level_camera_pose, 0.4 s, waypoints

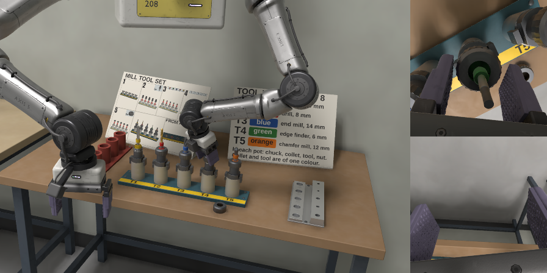R -230 496 781, 0 100 0, -100 0 -2, 94. L 45 594 1281, 32 92 24, 62 -1 -79, 50. Base. Camera 736, 2 38 93, 100 -6 0
R442624445500600500400500498094 L511649570532592524562499421050 B500500500

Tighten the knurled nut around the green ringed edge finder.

R443624445 L513649570502592540600500497050
